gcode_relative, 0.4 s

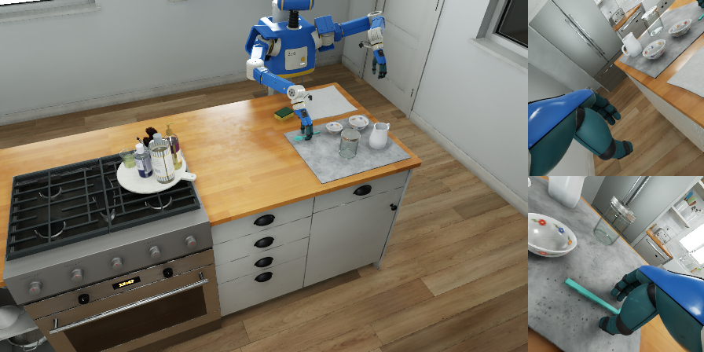R 789 -249 934, 3 0 -100, 100 1 3, 44, tips 15 17 125, 21 76 126, 4 76 126. L 540 325 1048, 3 0 -100, -100 1 -3, 44, tips 15 -17 124, 21 -76 125, 4 -76 125. Base. Camera 2274 -1077 2147, -69 28 -67, 37 93 1

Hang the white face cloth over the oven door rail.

T1 G91 G1 X-21.9 Y11.8 Z65.3 A-0.1 B0.2 C0.0 S43.7
T2 G91 G1 X0.9 Y-53.1 Z-16.1 A0.0 B0.1 C-0.4 S43.8
